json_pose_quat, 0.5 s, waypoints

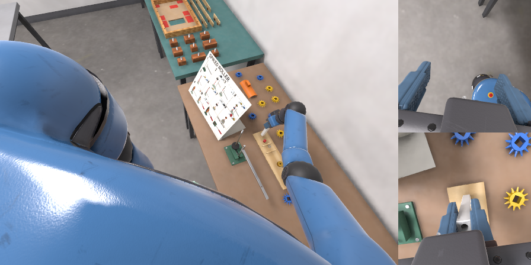R 664 -51 912, 16 20 -97, 78 -63 0, 19. L 182 518 1030, 40 15 -91, 34 -94 0, 94. Base. Camera 84 33 1720, 39 23 -89, 51 -86 0
{"right": {"position": [0.664, -0.051, 0.912], "rotation": [0.058, -0.894, -0.429, -0.117], "gripper": 0.019}, "left": {"position": [0.182, 0.518, 1.030], "rotation": [0.038, -0.961, -0.171, -0.213], "gripper": 0.094}, "base": [0.000, 0.000, 0.000]}

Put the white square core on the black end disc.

{"right": {"position": [0.664, -0.051, 0.923], "gripper": 0.013}, "left": {"position": [0.182, 0.517, 1.041]}}
